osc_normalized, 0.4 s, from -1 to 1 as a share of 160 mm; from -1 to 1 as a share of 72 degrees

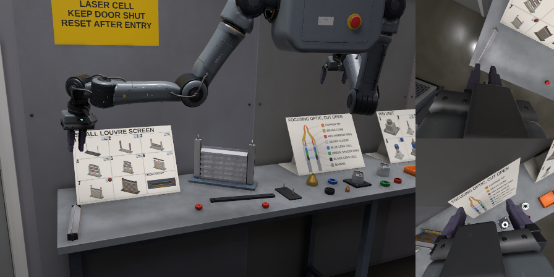R 455 -322 464, 51 -12 -85, -19 -98 2, 94. L 63 808 290, 15 16 -98, 38 -92 -9, 22. Base. Camera -1164 620 643, 95 -20 -26, -20 -98 2

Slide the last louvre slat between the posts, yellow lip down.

[0.000, 0.000, 0.000, 0.000, 0.000, 0.000, -1.00, -0.074, 0.171, 0.028, 0.000, -0.010, -0.063, 0.53, 0.000, 0.000, 0.000]
